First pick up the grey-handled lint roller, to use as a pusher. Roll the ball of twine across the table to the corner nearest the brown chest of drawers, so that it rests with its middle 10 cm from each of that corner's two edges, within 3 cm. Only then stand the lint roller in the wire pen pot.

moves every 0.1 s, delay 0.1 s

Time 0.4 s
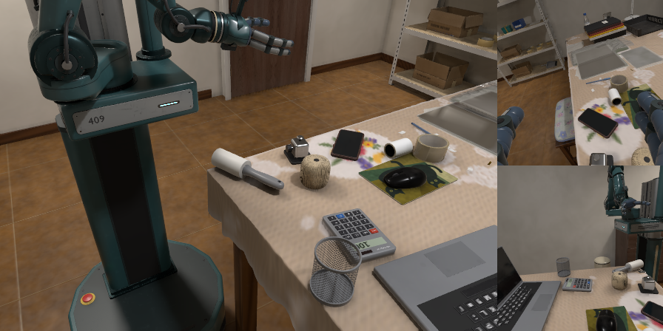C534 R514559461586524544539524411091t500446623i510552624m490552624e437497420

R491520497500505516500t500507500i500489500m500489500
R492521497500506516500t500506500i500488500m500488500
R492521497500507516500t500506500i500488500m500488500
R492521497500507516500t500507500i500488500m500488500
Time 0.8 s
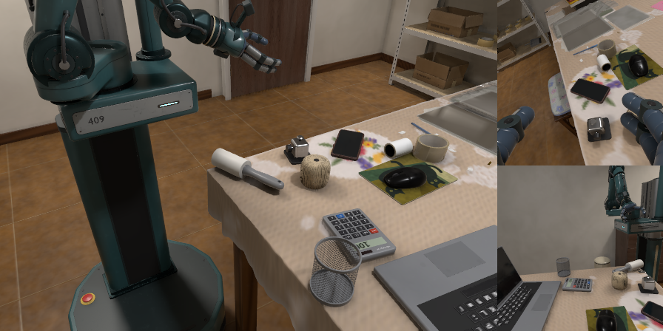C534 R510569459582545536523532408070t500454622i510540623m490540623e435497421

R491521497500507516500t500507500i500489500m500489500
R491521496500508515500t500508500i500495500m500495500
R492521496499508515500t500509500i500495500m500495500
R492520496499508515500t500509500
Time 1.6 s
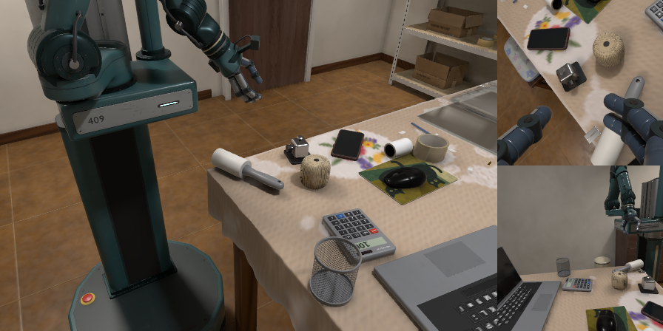C534 R504588456559579517484532407039t500471622i510525623m490525623e440498425

R492522497498510514500t500501500i500503500m500503500
R492522496497511514500t500499500
R492522496496511513500
R493523497496511513500e526507518
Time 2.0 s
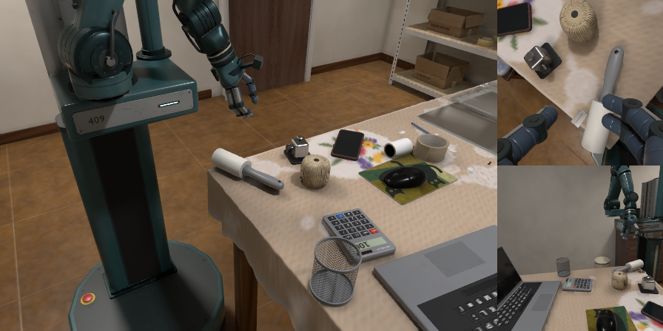C534 R501598454543590505464523410037t500473622i510526623m490526623e451499429

R494527496496511513500
R496532496496511512500
R501534496497510510500
R504534496497508509500
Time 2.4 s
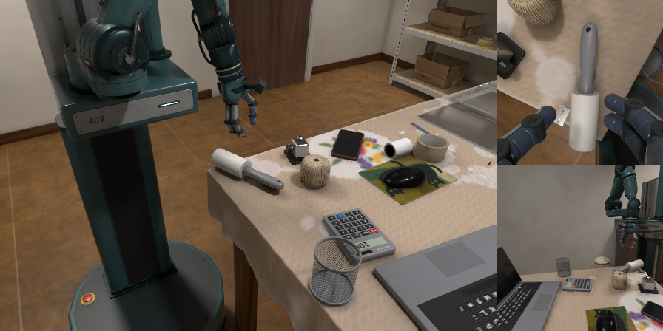C534 R499612453525597494446509416039t500473622i510527623m490527623e464503439

R503528496497506506500
R502520497498504504500
R500511498499503502500
hold
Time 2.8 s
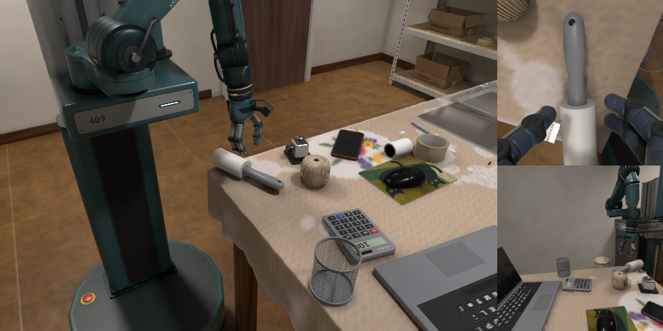C534 R500623451515598488439500421039t500473622i510527623m490527623e476512446

hold
hold
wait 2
R498499500
hold
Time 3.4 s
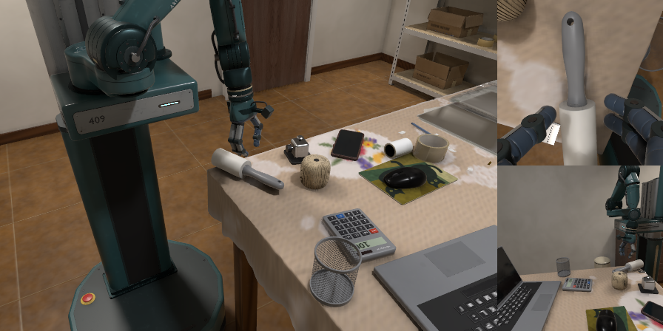C534 R500623451515598488438500421039t500473622i510527623m490527623e477513446

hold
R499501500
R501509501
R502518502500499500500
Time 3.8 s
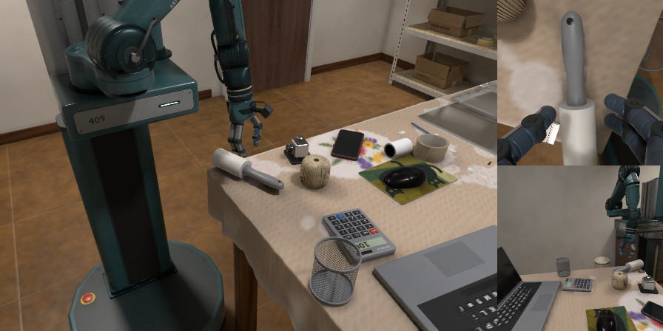C534 R500623451515598488438500421039t500473622i510527623m490527623e477513446

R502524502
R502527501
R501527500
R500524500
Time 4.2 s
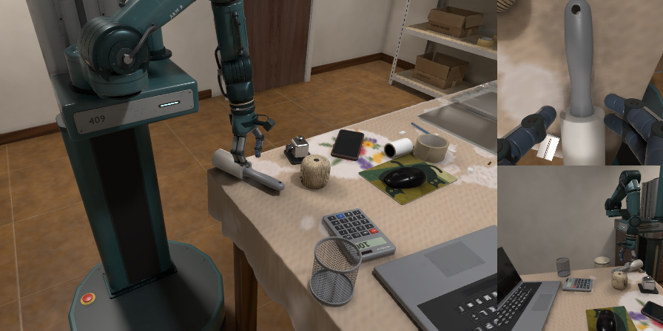C534 R502634452515598488439500421039t500472622i510527623m490527623e480523448

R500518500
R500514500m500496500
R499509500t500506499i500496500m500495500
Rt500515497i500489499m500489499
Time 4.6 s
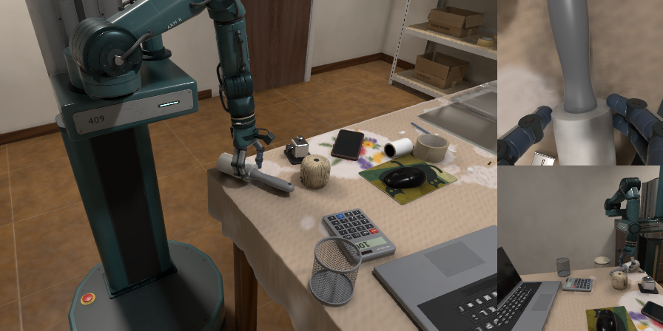C534 R502642452515598488439500421046t500469622i510529623m490532623e481531449

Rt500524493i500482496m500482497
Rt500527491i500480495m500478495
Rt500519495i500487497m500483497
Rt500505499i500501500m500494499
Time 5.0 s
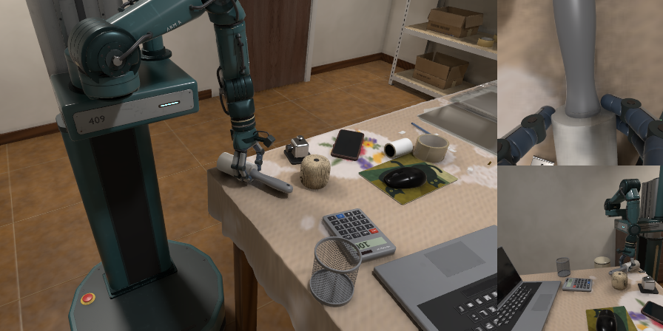C534 R502643452515598488439500421040t500473622i510522622m490533623e480532449

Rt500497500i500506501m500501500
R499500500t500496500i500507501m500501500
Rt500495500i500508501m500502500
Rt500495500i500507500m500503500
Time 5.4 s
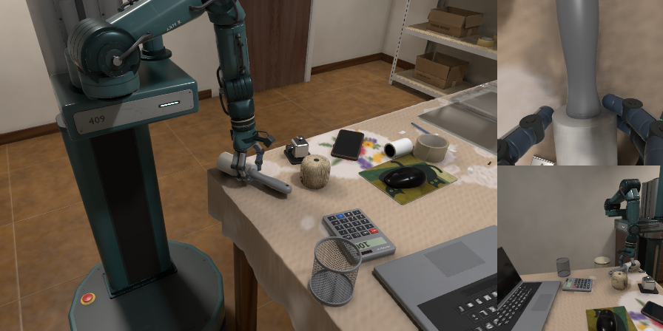C534 R502643452515598488439500421045t500470622i510526623m490535623e480532449

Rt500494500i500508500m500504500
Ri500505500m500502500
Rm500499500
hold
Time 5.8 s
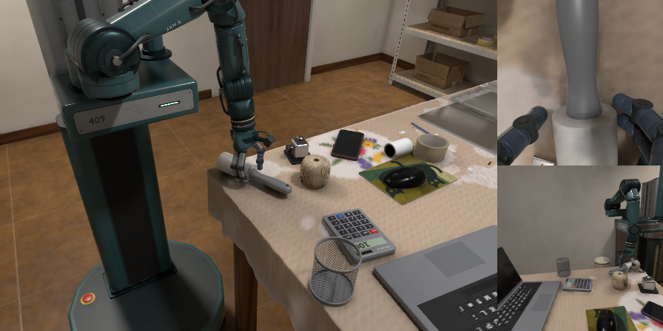C534 R502643452515598488439500421057t500464622i510535623m490538623e480532449

R500499499500499500500
R505499496500497500500
R510499492500496500500
R510499491500496500500
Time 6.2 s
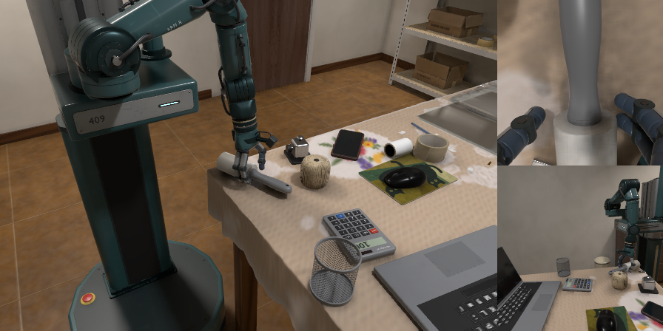C534 R504643450515598489441500419058t500463622i510535623m490536623e481532448

R508499492500496500500
R504499496
hold
R499500500
